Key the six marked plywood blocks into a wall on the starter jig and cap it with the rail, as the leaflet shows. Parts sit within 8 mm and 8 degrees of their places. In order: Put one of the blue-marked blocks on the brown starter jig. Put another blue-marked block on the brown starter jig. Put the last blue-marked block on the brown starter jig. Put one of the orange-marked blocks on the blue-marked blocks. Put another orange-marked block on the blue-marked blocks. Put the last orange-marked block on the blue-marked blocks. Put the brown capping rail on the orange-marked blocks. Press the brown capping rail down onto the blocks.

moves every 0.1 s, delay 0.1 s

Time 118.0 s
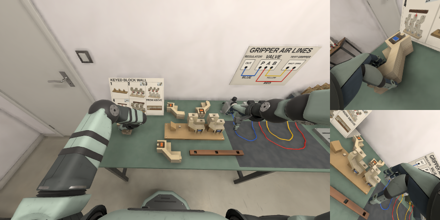C548 R582607326500600500505500600077t512493604i518581607m503585605r490585602e576509250 L438674360501596528599502490054t511492606i517426605m503425605r489424602e452573310

L501497492499516502500t503468496m501514498r500508500
L502496492499516502500
L502495493499516502500
L502496493499516502500
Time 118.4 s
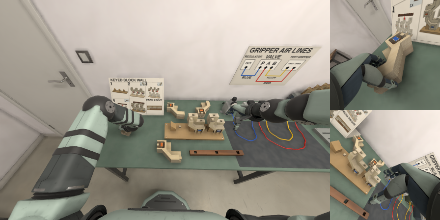C548 R582607326500600500505500600077t512493604i518581607m503585605r490585602e576509250 L439673357505597525594504467054t511492606i517426605m503425605r489424603e450568309

L501496492499516502500
L502496492499516501500
L502497493499516502500
L502497493499516502500
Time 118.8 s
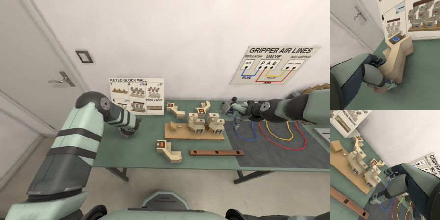C548 R582607326500600500505500600077t512493604i518581607m503585605r490585602e576509250 L439672354508597522584505446054t511493606i517426605m503425605r489424603e448564308

L503497493499516502500
L502496494499516501500
L502496494499516502500
L502496494500516502500
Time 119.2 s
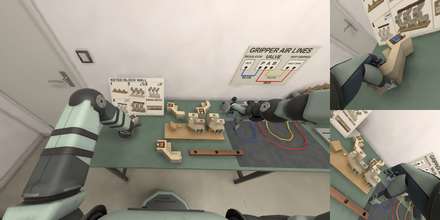C548 R582607326500600500505500600077t512493604i518581607m503585605r490585602e576509250 L440672352510598517568506427054t511493606i517426605m503425605r489424603e446560307

L503496494500517501500
L502497494500517501500
L502496494500516502500
L503496495499516502500
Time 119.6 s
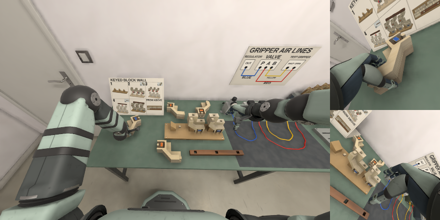C548 R582607326500600500505500600077t512493604i518581607m503585605r490585602e576509250 L442671350511598514548507413054t511493606i517426605m503425605r489424603e444557307

L503497495499516502500
L503497495500516502500
L503497495500516502500
L503497496500516501500t504468496
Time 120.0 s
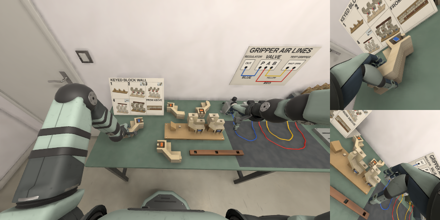C548 R582607326500600500505500600077t512493604i518581607m503585605r490585602e576509250 L443670348510599510526507404054t511493606i517426605m503425605r489424603e443556306

L504497496500516501500
L504496496501516502500
L504496496501517503500
L504496496501517503500
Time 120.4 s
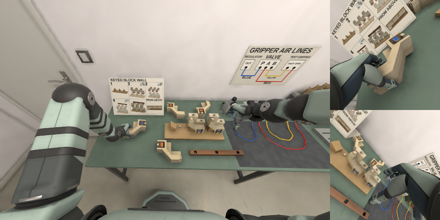C548 R582607326500600500505500600077t512493604i518581607m503585605r490585602e576509250 L445670347509599507502507400054t512493606i517426605m503425605r489425603e442556306

L505496497501516503500
L505495497501516503500
L504495496501516502500
L503495496502516503500
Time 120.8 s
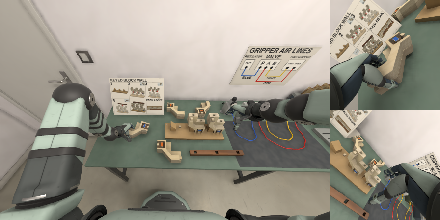C548 R582607326500600500505500600077t512493604i518581607m503585605r490585602e576509250 L446668346505600506478507403054t512493606i517426605m503425605r489425603e441556306

L503496497502515503500
L505495498502516503500
L505494498502516503500
L505494497503515503500
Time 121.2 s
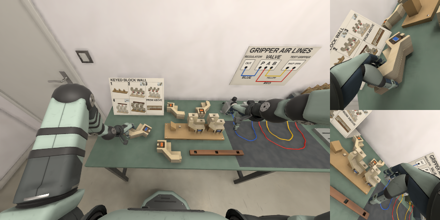C548 R582607326500600500505500600077t512493604i518581607m503585605r490585602e576509250 L448667345502600508455508411054t512493606i517426605m503425605r489425603e442556306

L504494498503515503500
L504494498503516503500
L505494498503516504500
L506494498504515504500
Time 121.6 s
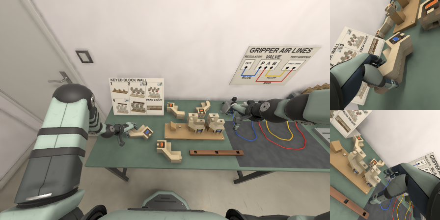C548 R582607326500600500505500600077t512493604i518581607m503585605r490585602e576509250 L450665345499599512436508424054t512493606i517426605m503425605r489425603e442556306

L506493499505515503500
L506492499505515503500
L506492500505515504500
L506491501506515503500
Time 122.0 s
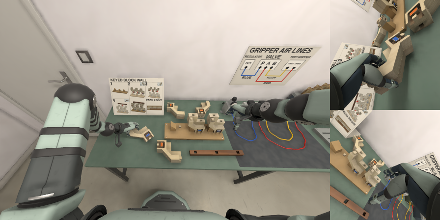C548 R582607326500600500505500600077t512493604i518581607m503585605r490585602e576509250 L452663345496598519420509441054t512493606i517426605m503425605r489425603e444556306

L506490501507514503500
L506491502508513503500t502468496i501526497m500513499r501508500
L507491503508514503500
L507491502509514503500
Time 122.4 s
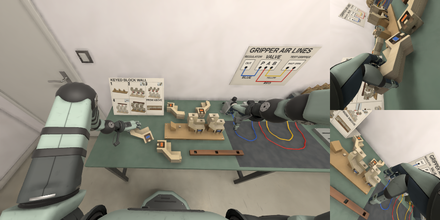C548 R582607326500600500505500600077t512493604i518581607m503585605r490585602e576509250 L455660347496595531409509460054t512493606i518426606m503425606r489425603e445555306

L507490501509513503500
L507489502510512502500
L507488503510512502500
L507488505511512502500
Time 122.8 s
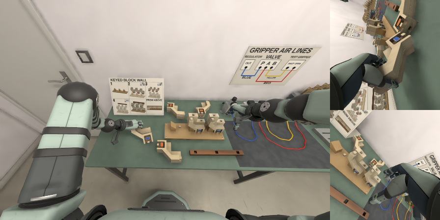C548 R582607326500600500505500600077t512493604i518581607m503585605r490585602e576509250 L458656348499590544403509479054t512493606i519427606m503426606r490425603e445555306

L508488507512511502500
L510487508513509502500
L512484509514508502500
L514482510514507502500
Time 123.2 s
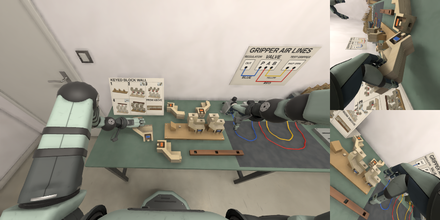C548 R582607326500600500505500600077t512493604i518581607m503585605r490585602e576509250 L462651352504580559400508496054t512493606i519427606m504426606r490425603e447554306

L516482510515506501500
L516482511515504501500
L516482511515502500500
L516481512515501500500
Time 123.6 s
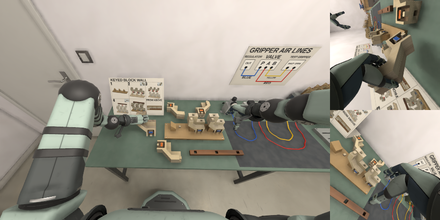C548 R582607326500600500505500600077t512493604i518581607m503585605r490585602e576509250 L468643358507566575400505505054t512493606i519427606m504426606r490425603e449552305

L516481513515500499500
L516480515516500499500
L516482515515500499500
L514485514513500499500
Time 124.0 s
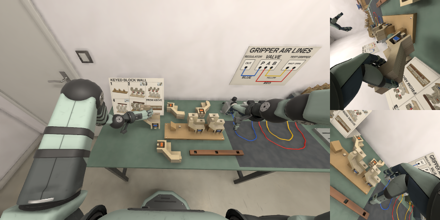C548 R582607326500600500505500600077t512493604i518581607m503585605r490585602e576509250 L475635365508547588400504507054t513493606i519427606m504426606r490425603e451553305

L511488510511500500500
L508491507508500500500
L505494504505500499500
L502497502503500499500
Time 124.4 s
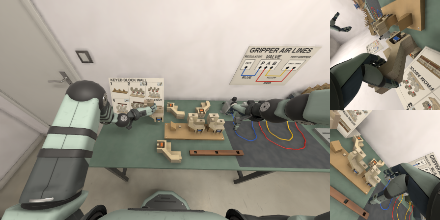C548 R582607326500600500505500600077t512493604i518581607m503585605r490585602e576509250 L480630370508535593400504507054t513493606i519427606m504426606r490425603e452554306

hold
L500498498
hold
hold
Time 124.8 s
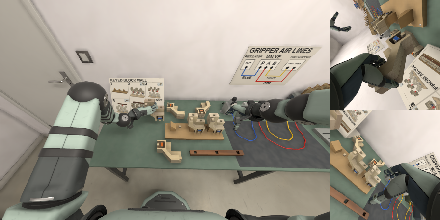C548 R582607326500600500505500600077t512493604i518581607m503585605r490585602e576509250 L481630370508533594400504507054t513493606i519427606m504426606r490425603e452554306

hold
B499496500
B495485500
B489471501
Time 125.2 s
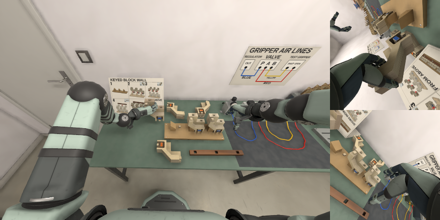C548 R582607325501600500505500600077t512493604i518581607m503585605r490585602e578509249 L481630370508533594400505507054t513493606i519427606m504426606r490425603e454554305

B485459501
B482451500
B482451500
B484456500
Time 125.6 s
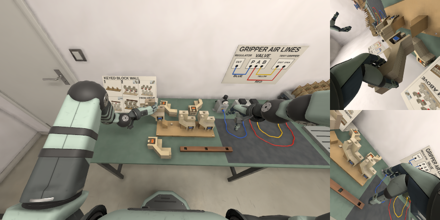C548 R582607325500600501505499600077t512493604i518581607m503585605r490585602e575509250 L481629370508533594400504507054t513493606i519427606m504426606r490425603e451554306

B489468500
B495484500
hold
hold
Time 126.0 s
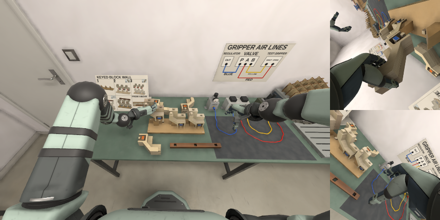C548 R580607326500600500505500600077t512493604i518581607m503585605r490585602e573509251 L479630371508533594400504507054t513493606i519427606m504426606r490425603e449555307

hold
hold
hold
hold
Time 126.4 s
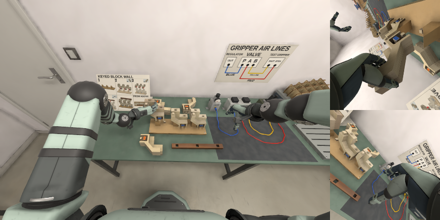C548 R582607326500600500505500600077t512493604i518581607m503585605r490585602e576509250 L481630370508533594400504507054t513493606i519427606m504426606r490425603e452554306

hold
hold
Lt502467496i498526496m500512498r500507500
hold
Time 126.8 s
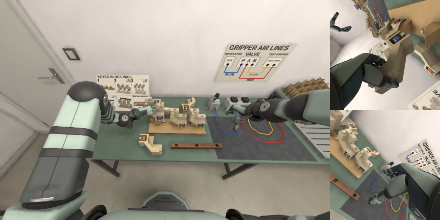C548 R582607326500600500505500600077t512493604i518581607m503585605r490585602e576509250 L481630370508533594400504507054t513493606i519427606m504426606r490425603e452554306

L501499498
L503500499
L506503501501501499500
L509507503
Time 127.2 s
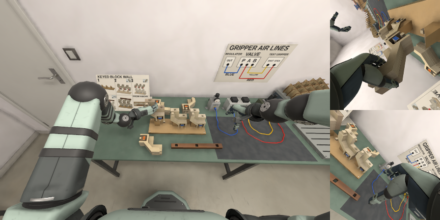C548 R582607326500600500505500600077t512493604i518581607m503585605r490585602e576509250 L482631371509532594400504508054t513493607i518427606m504426606r489425603e452556306

L510510504501501499500
L511512504502501499500
L510514504
L508516502501501500500
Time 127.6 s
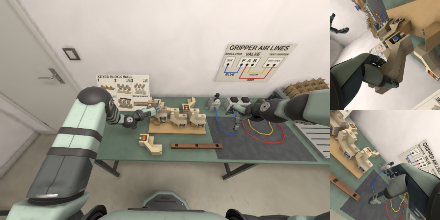C548 R582607326500600500505500600077t512493604i518581607m503585605r490585602e576509250 L487636373510531595401505509054t513493607i518427606m504426606r489425603e454562308

L504517501
L501517499
L499513498
L499509498
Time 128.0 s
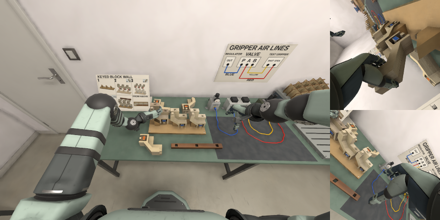C548 R582607326500600500505500600077t512493604i518581607m503585605r490585602e576509250 L488644374511530595401504510054t513493607i518427606m504426606r489425603e454569309

L499505498
hold
hold
hold
hold
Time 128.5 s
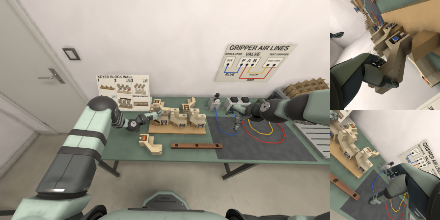C548 R582607326500600500505500600077t512493604i518581607m503585605r490585602e576509250 L488645374511530595401504510054t513493607i518427606m504426606r489425603e454570309

hold
hold
L500498499
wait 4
L499499498
L499501497
L499503498501501500500t501467495i499525496r501506500
L499503499
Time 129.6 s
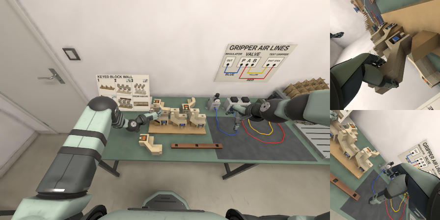C548 R582607326500600500505500600077t512493604i518581607m503585605r490585602e576509250 L488646373511530595401504510054t513493606i518427606m504426606r490425603e453571309

L499503499
L499503498
L499503498500500500500
L499503499
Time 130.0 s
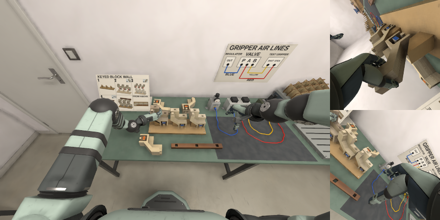C548 R582607326500600500505500600077t512493604i518581607m503585605r490585602e576509250 L487648373511530595401504511054t513493606i518427606m504426606r490425603e453573310

L500504499
L500504499
L500503498
L499501498
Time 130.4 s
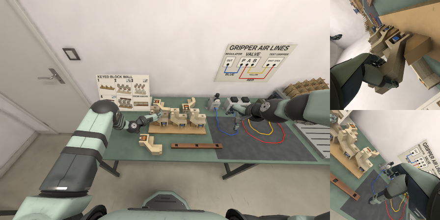C548 R582607326500600500505500600077t512493604i518581607m503585605r490585602e576509250 L487650374511530595401504511054t513493606i518427606m504426606r490425603e453575310

L499501498
hold
L500500499
L500500499
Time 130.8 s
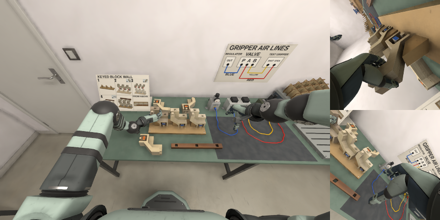C548 R582607326500600500505500600077t512493604i518581607m503585605r490585602e576509250 L487651374511530595401504511054t513493606i518427606m504426606r490425603e453576310

hold
L500500498
hold
L499500498
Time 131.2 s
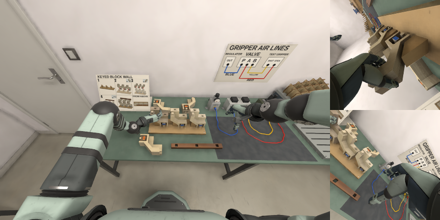C548 R582607326500600500505500600077t512493604i518581607m503585605r490585602e576509250 L488652373511530595401504511054t513493606i518427606m504426606r490425603e453577310

hold
L499500498
L499500498
L499501498
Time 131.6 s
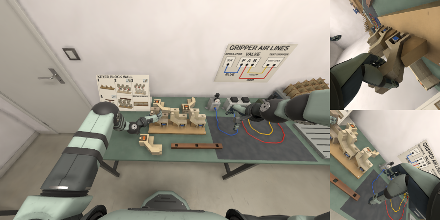C548 R582607326500600500505500600077t512493604i518581607m503585605r490585602e576509250 L487652373511530595401504511054t513493606i518427606m504426606r490425603e453577310

hold
L499501498
hold
L499501498
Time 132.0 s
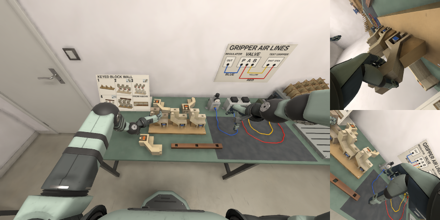C548 R582607326500600500505500600077t512493604i518581607m503585605r490585602e576509250 L487653373511530595401504511054t513493606i518426606m504426606r490425603e453578310

hold
L499500498
L500500498
hold
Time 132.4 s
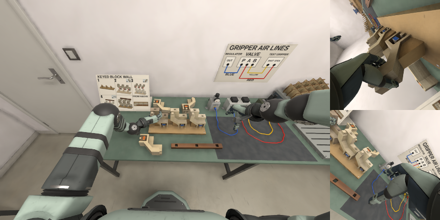C548 R582607326500600500505500600077t512493604i518581607m503585605r490585602e576509250 L487654373511530595401504511054t513493606i518426606m504426606r490425603e453579310

Lt500467495m500511498r500506500
L500499499
L500500499
L500500498
L500500498
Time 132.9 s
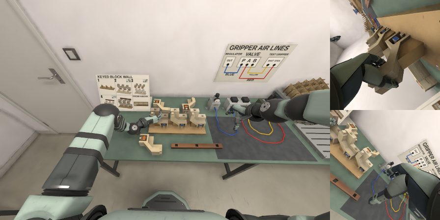C548 R582607326500600500505500600077t512493604i518581607m503585605r490585602e576509250 L488654373511530595401504511054t512493606i517427606m503426606r489425603e453579310

L500501498
hold
hold
L500501498
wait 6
Lt501478499i500517499m500507499r500504500
L500500499t500495500i500504500m500502500r500501500
L500499498t500501500i500499500m500499500r500499500
L500498498
Lt500500501i500499500m500499500r500499500
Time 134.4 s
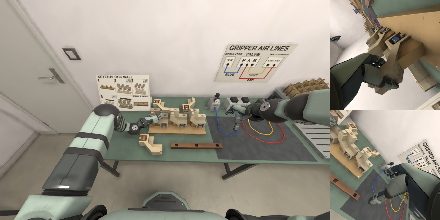C548 R582607326500600500505500600077t512493604i518581607m503585605r490585602e576509250 L488654373511530595401504511059t512496606i517425606m503424606r489424603e453579310

Lt500500501m500499500r500499500
Lt500502500i500497500m500496500r500496500
Lt501506499i500493500m500492499r500492500
Lt501510498i500492500m500490499r501491499
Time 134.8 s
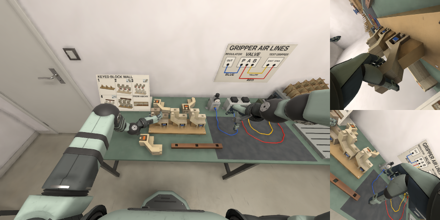C548 R582607326500600500505500600077t512493604i518581607m503585605r490585602e576509250 L488654373512530595401504511067t511500606i517420606m503420606r489419603e453579310

Lt501512496m500494499r500495499
L501499499t501511497m500499500
Lt501504499
L499499498t500499501i500501500
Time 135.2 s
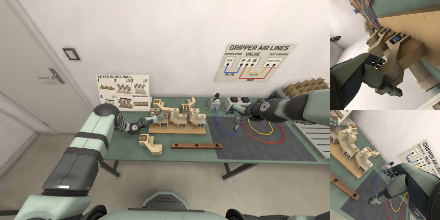C548 R582607326500600500505500600077t512493604i518581607m503585605r490585602e576509250 L488654373511530595401504511080t513512603i517414605m503414606r489414602e453579310

L498497493t500496502
L497495487t500496502
L497492479
L497490473499500500500t500498501e496489500
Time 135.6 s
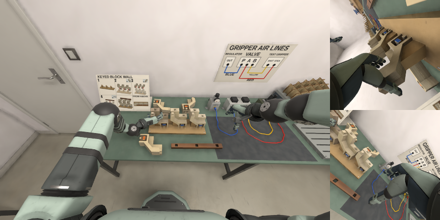C548 R582607326500600500505500600077t512493604i518581607m503585605r490585602e576509250 L487653368511530595401504511080t513507604i517415605m503415606r489414602e453577310

L497483471495500500500
L497476471491500500500
L498470475487500500500
L498468480484500500500
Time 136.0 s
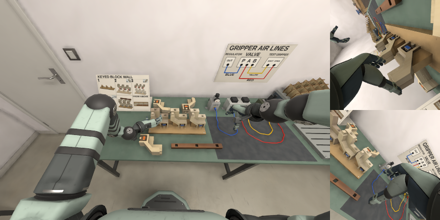C548 R582607326500600500505500600077t512493604i518581607m503585605r490585602e576509250 L486644357511541591401505510079t513507604i517415605m503415606r489414602e454563308

L494468483484497499500
L489472484485494497500
L486477485486492496500
L483481487488490495500
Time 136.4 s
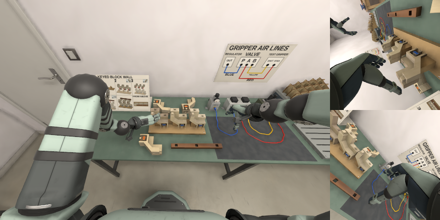C548 R582607326500600500505500600077t512493604i518581607m503585605r490585602e576509251 L482633350507560580400510501079t513507604i517415605m503415606r489414602e457544301

L482483488489488494500
L481485488490487494500
L480486488491487494500
L479488489491487494500
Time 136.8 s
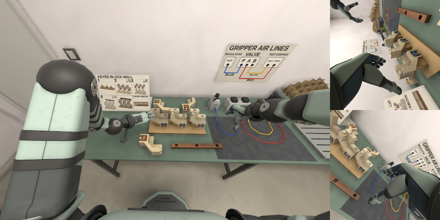C548 R582607326500600500505500600077t512493604i518581607m503585605r490585602e576509251 L474627345498571570403517481079t513507604i517415605m503415606r489414602e455534295

L479489490492487494500
L479489490492486494500
L478489490492486494500
L479489491492486494500
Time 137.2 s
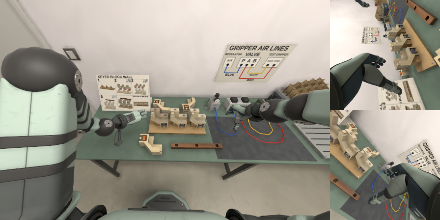C548 R582607326500600500505500600077t512493604i518581607m503585605r490585602e576509251 L465623341492580560411521460079t513507604i517415605m503415606r489414602e454528290

L479489492492486495500
L480490493492486495500
L480490493493486494500
L480490493493486494500
